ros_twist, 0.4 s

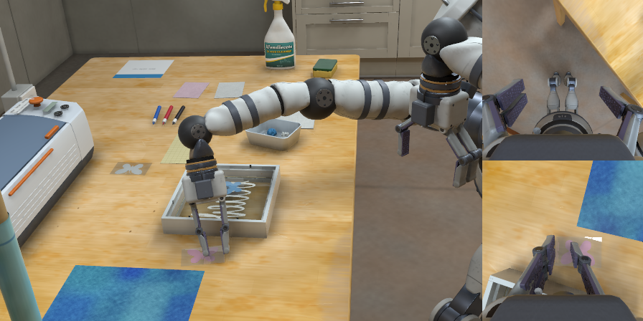R 627 -292 25, 17 42 -89, 87 -49 -7, 28. L 342 -1 218, 0 0 -100, 0 -100 0, 120. Camera 1111 598 773, -47 -74 -48, -82 57 -8

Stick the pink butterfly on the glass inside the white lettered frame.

right_twist: {linear: {x: -0.009, y: 0.004, z: 0.005}, angular: {x: 0.00, y: 0.00, z: 0.00}}
right_gripper: {position: 0.026}
left_twist: {linear: {x: 0.000, y: 0.000, z: 0.000}, angular: {x: 0.00, y: 0.00, z: 0.00}}
left_gripper: {position: 0.120}
